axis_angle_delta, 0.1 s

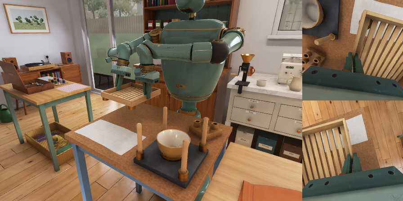R 462 -221 1048, 36 -2 -93, -4 -100 0, 6. L 469 -11 1047, 0 0 -100, -4 -100 0, 6. Base. Camera 1102 479 1334, -75 -55 -36, -59 81 -1

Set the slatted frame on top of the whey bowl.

right position: 2.3 2.1 1.3; rotation: -0.03 -0.82 0.58 0.9; gripper: 0.0
left position: 1.9 2.0 1.3; rotation: 0.13 -0.29 0.95 0.4; gripper: 0.0
base: 0.0 0.0 0.0
